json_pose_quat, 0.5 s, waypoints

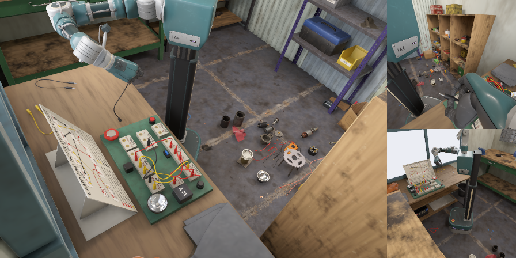R 343 -133 1064, -56 4 -83, 6 100 0, 1, tips 18 35 106, 19 56 108, 7 45 63, -10 43 56, -22 42 51. Base. Camera 1211 182 1791, -67 -3 -74, -19 97 14
{"arm": {"position": [0.343, -0.133, 1.064], "rotation": [0.293, -0.031, -0.956, -0.010], "gripper": 0.001, "thumb": [0.018, 0.035, 0.106], "index": [0.019, 0.056, 0.108], "middle": [0.007, 0.045, 0.063], "ring": [-0.010, 0.043, 0.056], "little": [-0.022, 0.042, 0.051]}, "base": [0.000, 0.000, 0.000]}

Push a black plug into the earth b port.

{"arm": {"position": [0.366, -0.100, 1.013], "rotation": [0.146, -0.040, -0.988, -0.006], "gripper": 0.000, "thumb": [0.019, 0.046, 0.100], "index": [0.021, 0.046, 0.102], "middle": [0.007, 0.044, 0.063], "ring": [-0.010, 0.043, 0.055], "little": [-0.021, 0.042, 0.051]}}
